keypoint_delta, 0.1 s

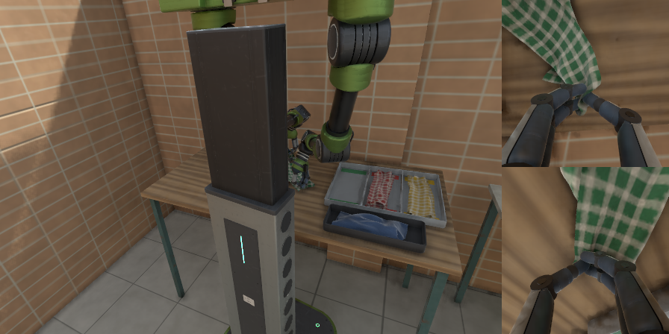R 184 752 1183, 2 100 1, 83 -2 56, 0, tips 0 -3 141, 12 1 143, -12 4 144. L 162 673 1414, 2 100 3, -79 0 61, 0, tips 0 4 141, 12 -7 145, -12 -6 145. Base. Camera 771, -4 47 88, 100 8 0

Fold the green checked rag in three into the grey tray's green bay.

R500497500500499501500499502t500515492i500490495m500487494 L500500500t500484491i500515493m500514493 B500500500
